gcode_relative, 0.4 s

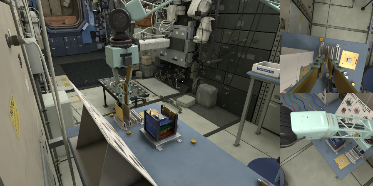R 945 -451 953, 0 1 -100, -100 0 0, 13. Camera 1262 250 1327, -45 -79 -42, -87 50 -1

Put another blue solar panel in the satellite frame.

G91 G1 X-1.2 Y-0.2 Z-17.9
